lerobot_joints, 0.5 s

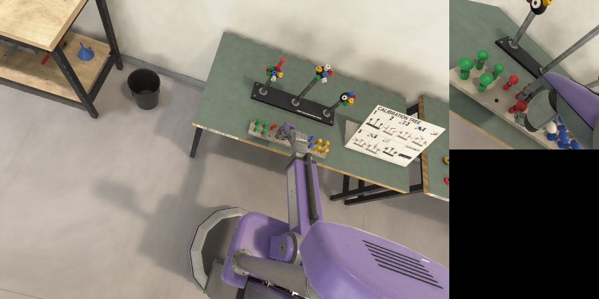R joints -8 75 13 -4 -38 6, 631 95 798, 0 0 -100, 100 8 0, 23, tips 15 28 122, 23 65 123, 6 66 123, -9 32 79, -18 32 70. Torso joints 629. Base. Camera -55 449 1960, 38 -7 -92, 31 -93 20
{"j1.pos": -8.5, "j2.pos": 74.6, "j3.pos": 13.0, "j4.pos": -3.6, "j5.pos": -37.5, "j6.pos": 6.0, "grip.pos": 25, "thumb_x.pos": 15.2, "thumb_y.pos": 27.6, "thumb_z.pos": 121.6, "index_x.pos": 23.5, "index_y.pos": 65.0, "index_z.pos": 122.6, "middle_x.pos": 6.0, "middle_y.pos": 66.1, "middle_z.pos": 122.5, "ring_x.pos": -8.8, "ring_y.pos": 31.6, "ring_z.pos": 78.5, "little_x.pos": -18.3, "little_y.pos": 32.4, "little_z.pos": 70.1, "t1.pos": 629.0, "forward.pos": 0.0, "left.pos": 0.0, "turn_left.pos": 0.0}

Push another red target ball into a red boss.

{"j1.pos": -8.5, "j2.pos": 76.1, "j3.pos": 9.4, "j4.pos": -3.5, "j5.pos": -39.0, "j6.pos": 5.9, "grip.pos": 22, "thumb_x.pos": 15.7, "thumb_y.pos": 32.3, "thumb_z.pos": 120.6, "index_x.pos": 23.5, "index_y.pos": 62.8, "index_z.pos": 122.7, "middle_x.pos": 6.0, "middle_y.pos": 64.6, "middle_z.pos": 122.0, "ring_x.pos": -8.7, "ring_y.pos": 31.2, "ring_z.pos": 77.5, "little_x.pos": -18.2, "little_y.pos": 32.1, "little_z.pos": 69.9, "t1.pos": 629.1, "forward.pos": 0.0, "left.pos": 0.0, "turn_left.pos": 0.0}
